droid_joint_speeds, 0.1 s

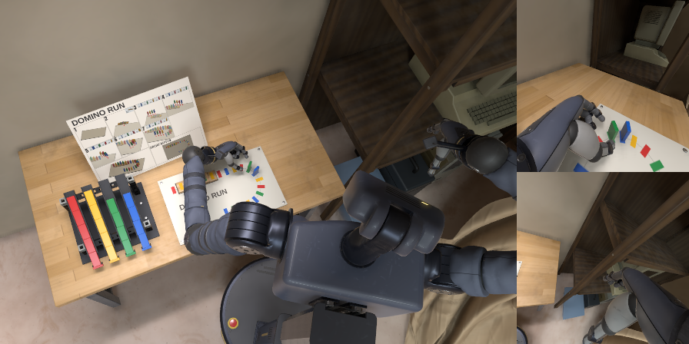R joints 4 136 43 133 119 -66 66, 350 -176 586, 0 0 -100, 100 0 0, 96, tips 15 -12 123, 21 106 124, 4 106 125, -13 107 122, -28 104 102. L joints 0 23 13 75 79 -69 -28, 452 293 51, -13 -69 -71, -98 18 0, 23, tips 15 -20 124, 15 -74 125, 6 -43 74, -10 -41 65, -22 -40 58. Torso joints 815. Base. Camera -185 245 1470, 39 -1 -92, 19 -98 9

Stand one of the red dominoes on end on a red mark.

[0.01, -0.01, 0.00, 0.00, 0.00, 0.00, 0.00, 0.00, 0.000, 0.000, 0.000, 0.000, 0.000, 0.000, 0.000, 0.000, 0.000, 0.000, 0.000, 0.000, 0.000, 0.000, 0.000, -0.64, 0.21, 0.36, 0.81, -0.19, 0.09, 0.80, 0.76, 0.000, 0.000, 0.000, 0.000, 0.000, 0.000, 0.000, 0.000, 0.000, 0.000, 0.000, 0.000, 0.000, 0.000, 0.000, 0.000, 0.000, 0.000, 0.00]
